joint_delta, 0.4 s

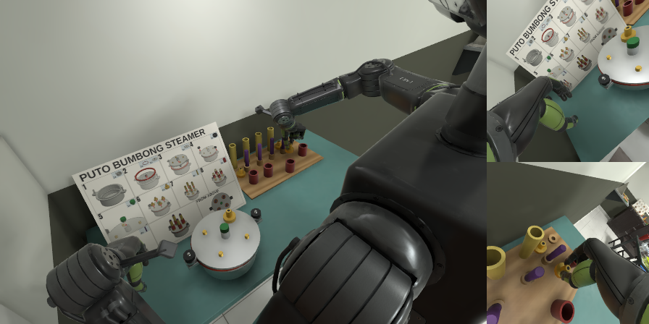R joints 86 38 -108 86 60 -94 132, 532 -308 896, 0 0 -100, 19 -98 0, 4, tips 15 34 124, 15 61 125, 7 45 63, -10 43 56, -22 42 51. L joints 8 25 33 126 50 -111 -22, 369 368 972, 0 0 -100, -93 36 0, 41, tips 15 -19 124, 23 -75 125, 6 -75 125, -10 -40 66, -22 -39 60. Torso joints 460. Base. Camera 11 356 1470, 61 -49 -62, -66 -75 -6

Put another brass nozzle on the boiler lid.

R542518524533519456473496t501510497i501490497m500500501r500500500l500500500 L500500500500500500500501t500500500i500501500m500500500r500500500l500501500 B500500500
